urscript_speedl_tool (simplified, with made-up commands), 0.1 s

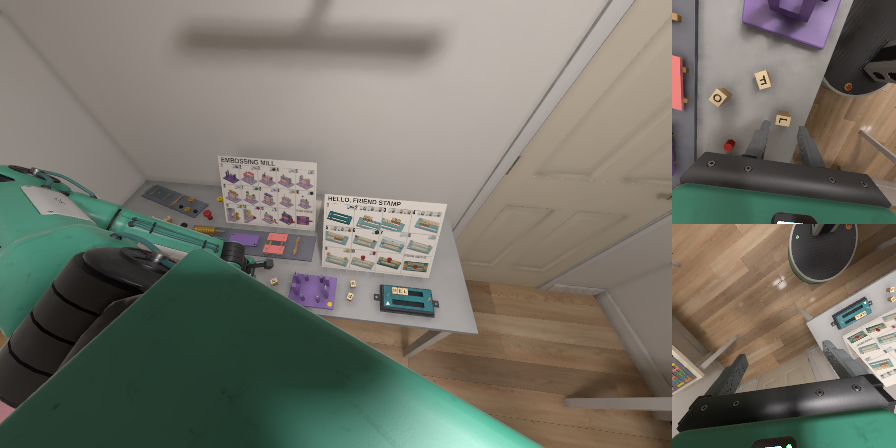R 530 326 37, 0 100 0, -88 0 48, 110. L -295 755 313, 0 100 0, -2 0 -100, 40. Base. Head 29 52. Camera 820, 0 78 62, 100 0 0

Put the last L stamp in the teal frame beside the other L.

right: speedl(in_tool([0.000, 0.000, 0.000, 0.00, 0.00, 0.00]), a=5)
right: rq_move(0)
left: speedl(in_tool([0.010, 0.006, 0.013, 0.00, 0.00, 0.00]), a=5)
left: rq_move(162)
set_base([0.000, 0.000, 0.00])
set_head([0.00, 0.00])
